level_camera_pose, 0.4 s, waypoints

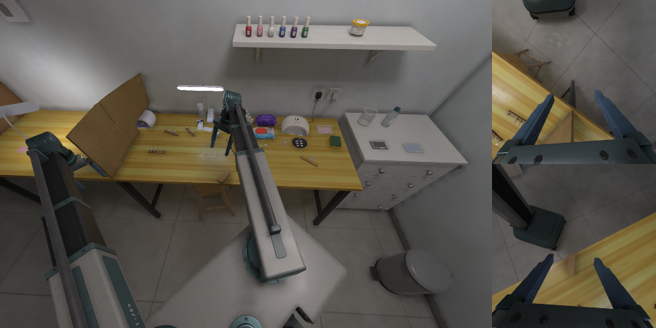R -127 660 582, -28 87 -41, -82 0 57, 80. L -686 692 426, 0 100 0, -74 0 -67, 80. Camera 1654, 0 80 60, 100 0 0
R468665396472587459418500557080 L328673356500600500426500433080

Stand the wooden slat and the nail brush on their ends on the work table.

R468675395472587459418500557080 L329682356
